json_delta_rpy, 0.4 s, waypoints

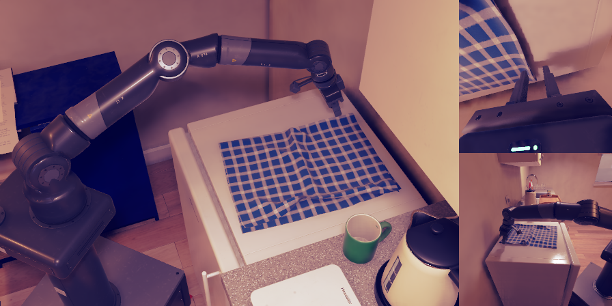R 651 -601 893, 21 -25 -94, 77 64 0, 30. Camera -564 -896 2038, 59 33 -74, 44 -90 -5

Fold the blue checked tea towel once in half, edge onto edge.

{"arm": {"position": {"x": -58.5, "y": -32.9, "z": 36.3}, "rotation": {"roll": -0.2, "pitch": -0.3, "yaw": 0.1}, "grip": 0.46}}
